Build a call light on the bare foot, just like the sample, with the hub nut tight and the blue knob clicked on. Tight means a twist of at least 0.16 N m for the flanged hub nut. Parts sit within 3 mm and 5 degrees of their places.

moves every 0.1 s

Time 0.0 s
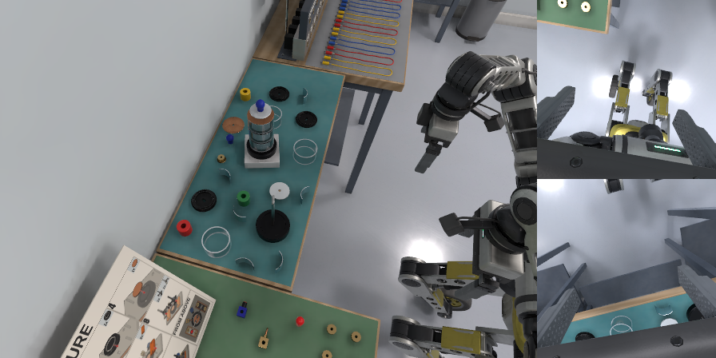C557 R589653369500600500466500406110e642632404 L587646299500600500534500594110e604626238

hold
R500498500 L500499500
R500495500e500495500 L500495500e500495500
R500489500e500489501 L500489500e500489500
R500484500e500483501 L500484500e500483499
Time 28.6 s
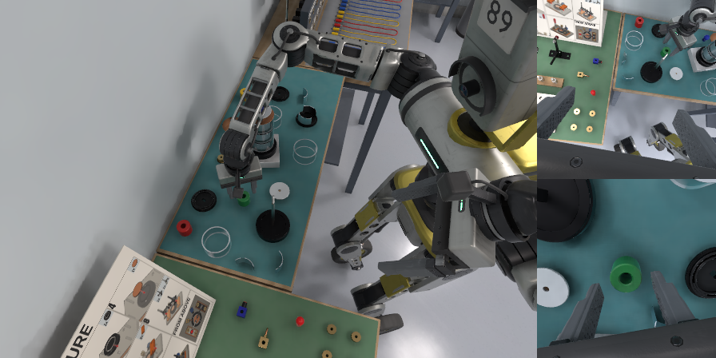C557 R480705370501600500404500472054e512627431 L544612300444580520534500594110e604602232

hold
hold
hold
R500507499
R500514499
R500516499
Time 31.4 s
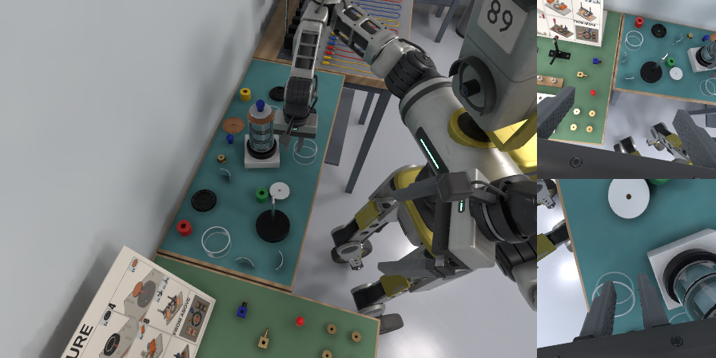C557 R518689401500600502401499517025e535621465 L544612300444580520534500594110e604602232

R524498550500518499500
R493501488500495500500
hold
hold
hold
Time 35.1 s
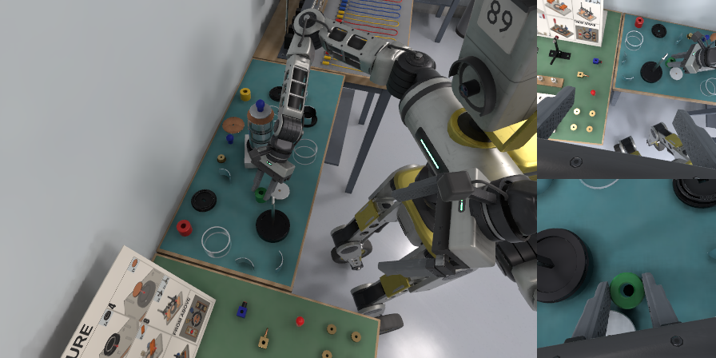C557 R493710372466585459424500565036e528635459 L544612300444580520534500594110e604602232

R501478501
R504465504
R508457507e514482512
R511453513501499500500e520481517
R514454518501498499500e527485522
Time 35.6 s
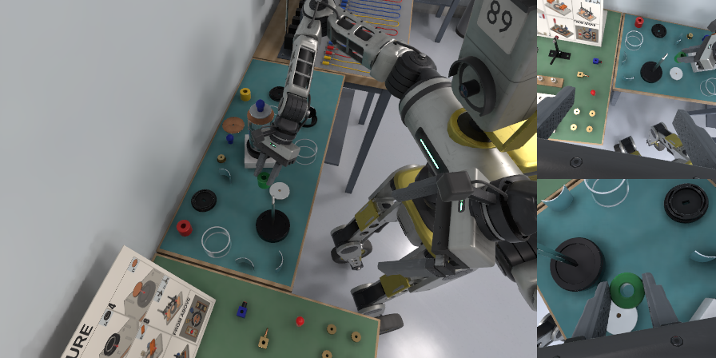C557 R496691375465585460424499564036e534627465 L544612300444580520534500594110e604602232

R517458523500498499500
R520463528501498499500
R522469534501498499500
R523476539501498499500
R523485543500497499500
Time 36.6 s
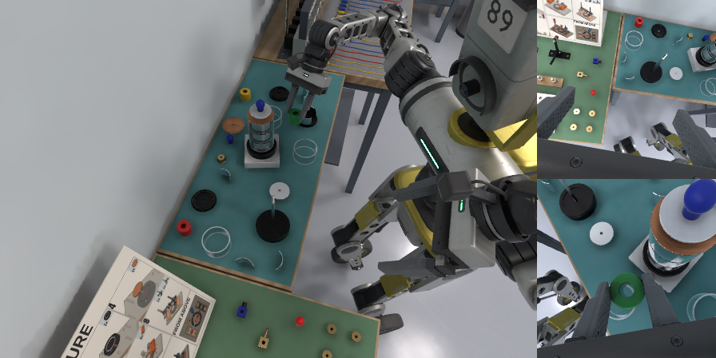C557 R518673417470585457418500558036e591646482 L544612300444580520534500594110e604602232

R519524546e551519484
R517525545500499500500e544515483
R515527542e535511484
R514529540500499500500e528507486
R513529536e521505488
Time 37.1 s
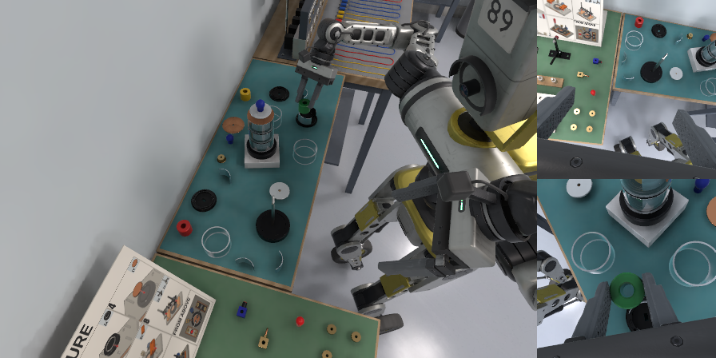C557 R526685438470584455417500556036e613653473 L544612300444580520534500594110e604602232

R512528530e516505490
R509524519e511497495
R505519510e506489500
R502510504
R500503501
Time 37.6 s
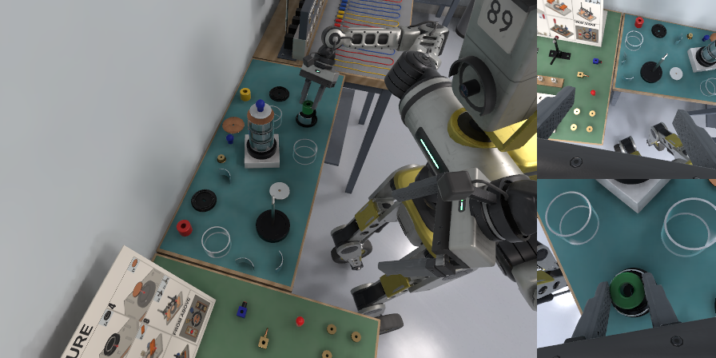C557 R531698450471584455417500555036e619652471 L544612300444580520534500594110e604602232

hold
hold
R500507500e500493502
R501515501e499487504
R502519502e500486504
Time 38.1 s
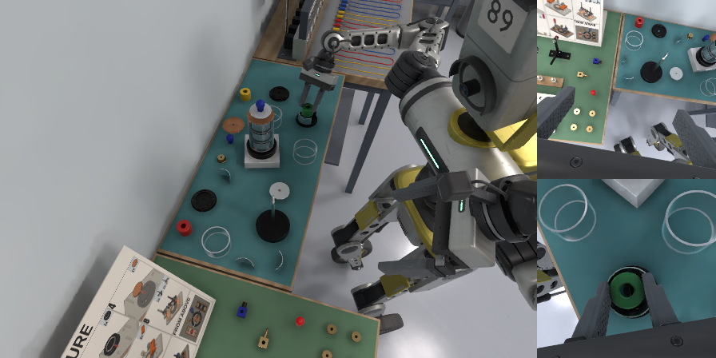C557 R531701450471585455417500555036e619649472 L544612300444580520534500594110e604602232

R502519502e497489504
R501515501e497493503
R501511501
hold
R500502500
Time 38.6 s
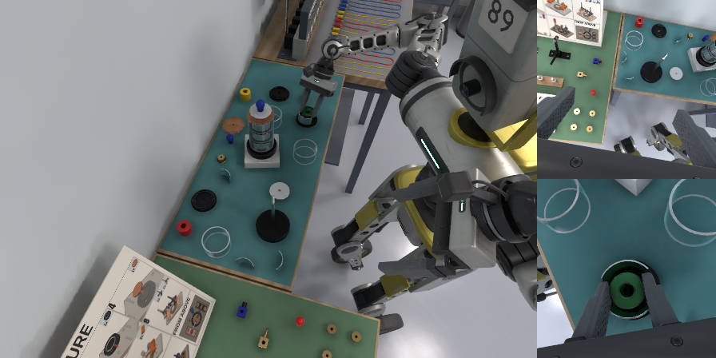C557 R531708451470584455417500555036e618646473 L544612300444580520534500594110e604602232

hold
hold
R500500500
R499499499
R499500499
R499501499
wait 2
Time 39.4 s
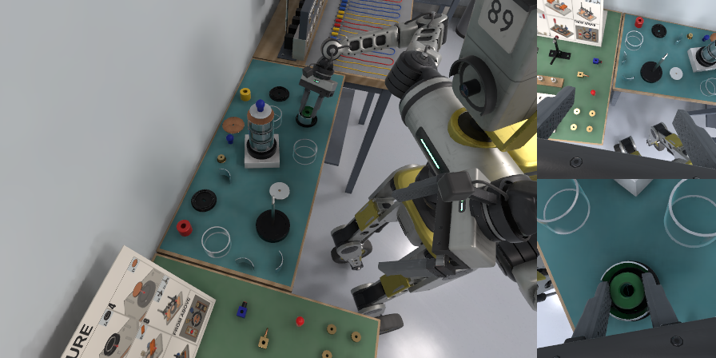C557 R531708450471585456417500555036e617646473 L544612300444580520534500594110e604602232

R500501500500499500514
R500501500500500500511
hold
hold
hold
hold
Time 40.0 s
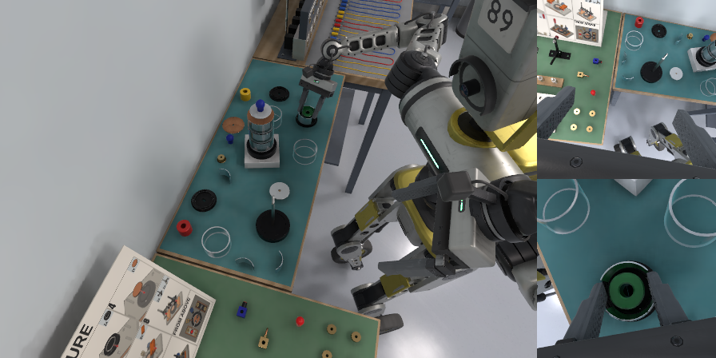C557 R531708450471585456417500555047e617646473 L544612300444580520534500594110e604602232

R500491500
R500482499500499500500
R499477491499496500500
R498477481498491501513e494500503
R497483471497483502500e484502507
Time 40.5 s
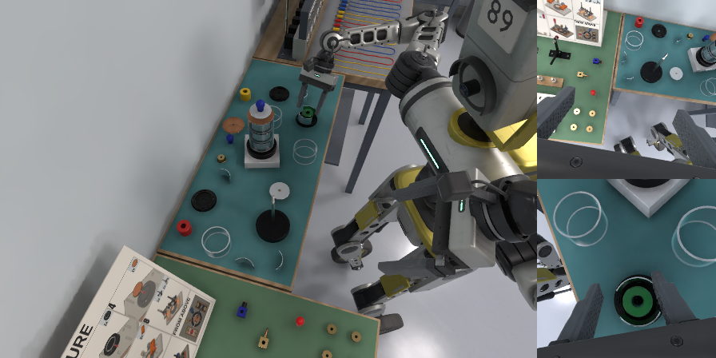C557 R531699446473584453413500549055e617644474 L544612300444580520534500594110e604602232

R496489464495476502527e474504511
R497494461495472501500
R497497461494472501510
R498499461494472501500
R498501462494473501500
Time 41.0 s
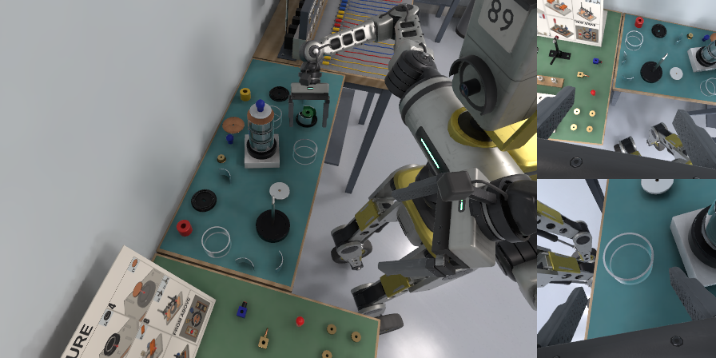C557 R529696426499578437400500502092e598644481 L544612300444580520534500594110e604602232

R498504464495476500500
R497506468496481499500
R498511479498489500500e465486502
R499514491e481489500
R501510498
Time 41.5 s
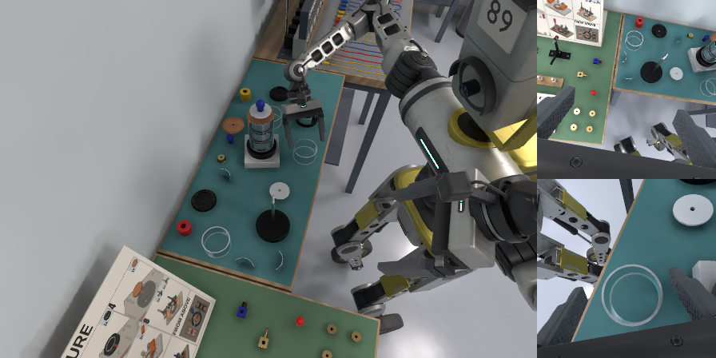C557 R529701412518574436404500473092e577637483 L544612300444581520534500594110e604602232

R500503500
hold
hold
R499507499
R498515498
R499518498
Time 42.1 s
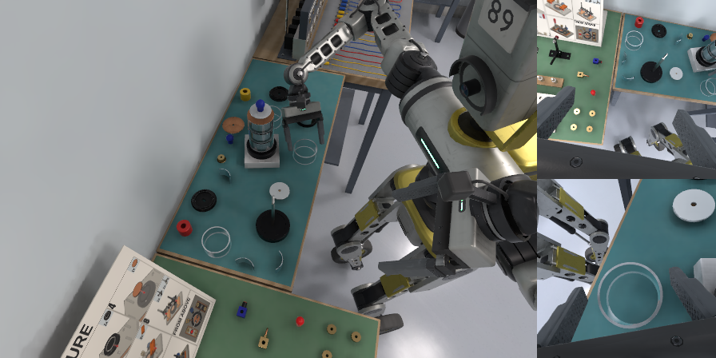C557 R528705411518574436404500473092e574636483 L544612300444580520534500594110e604602232

R499515499
R500508500
hold
R500500500
R500500500500500500471
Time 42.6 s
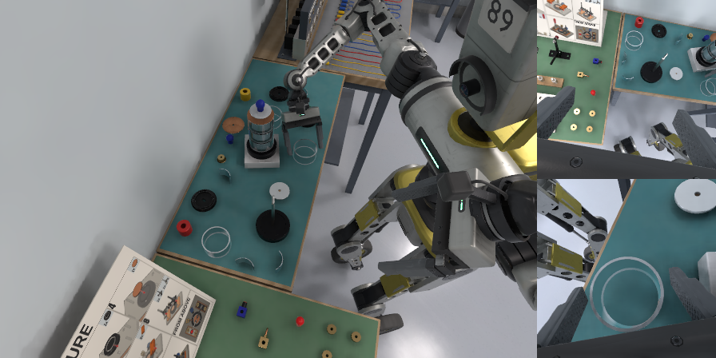C557 R528709411518574436404500473092e572636482 L544612300444580520534500594110e604602232

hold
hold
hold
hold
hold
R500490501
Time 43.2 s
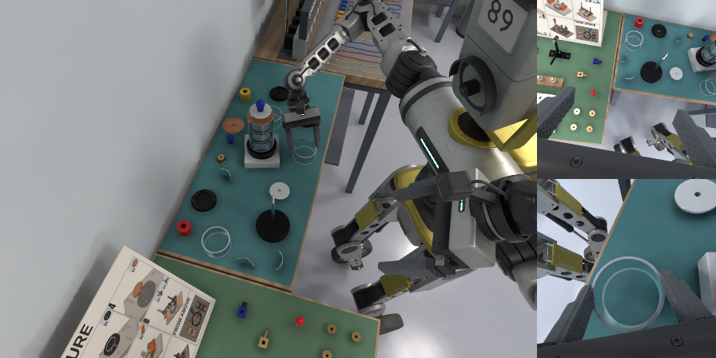C557 R528709411518574436404500473073e572636482 L544612300444581520534500594110e604602232

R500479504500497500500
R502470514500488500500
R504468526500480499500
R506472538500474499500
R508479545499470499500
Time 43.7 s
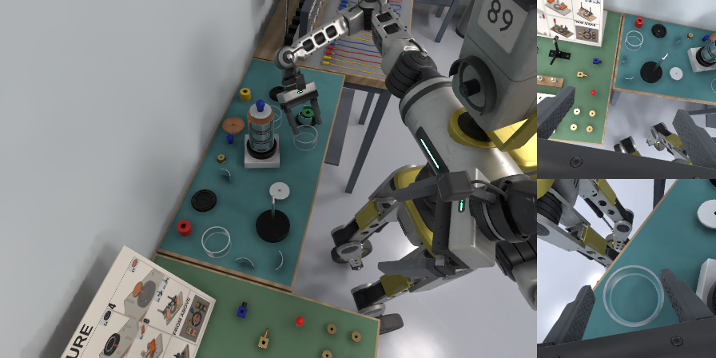C557 R530694424537574444417500445066e574636483 L544612300444580520534500594110e604602232

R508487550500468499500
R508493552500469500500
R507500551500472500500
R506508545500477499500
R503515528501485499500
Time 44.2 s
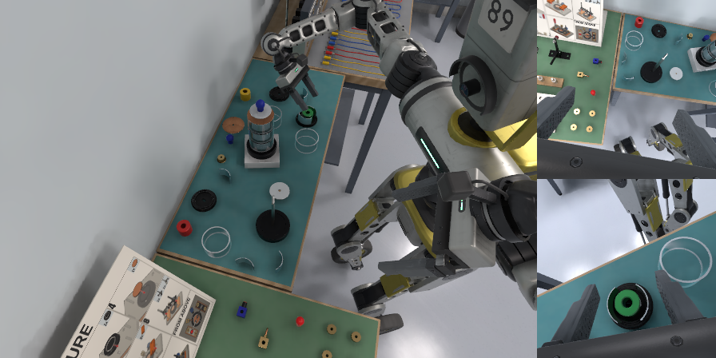C557 R533693450559574467452499412063e569634482 L544612300444580520534500594110e604602232

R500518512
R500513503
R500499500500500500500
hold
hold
